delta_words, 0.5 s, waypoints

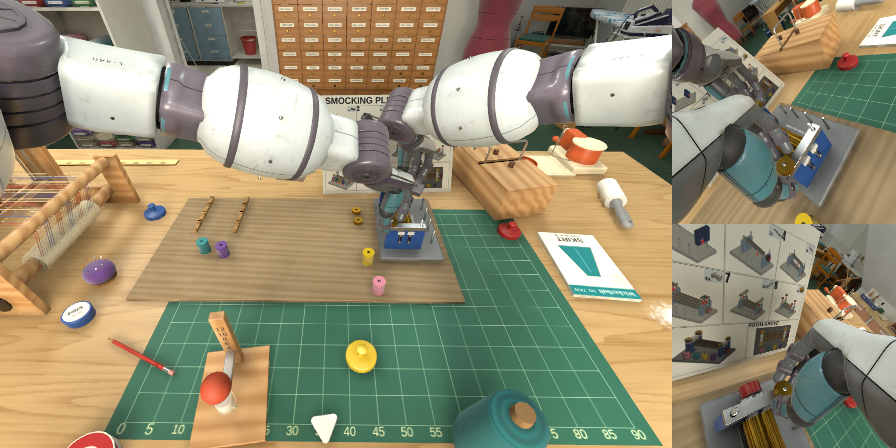R 209 468 714, 0 100 0, 75 0 66, 16, tips 20 38 153, 34 74 155, 9 74 154. L 132 468 547, 1 100 0, -55 0 -84, 34, tips 22 -31 153, 34 -86 155, 9 -85 154. Base. Head 0 41. Camera 583, 0 66 75, 100 0 0

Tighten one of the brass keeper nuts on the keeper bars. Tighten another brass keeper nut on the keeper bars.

R right 1 tipaway 0 open 19t501490501i500514500m500511500 L right 0 open 1t500500500i500500500m500500500 B500500500 E500501
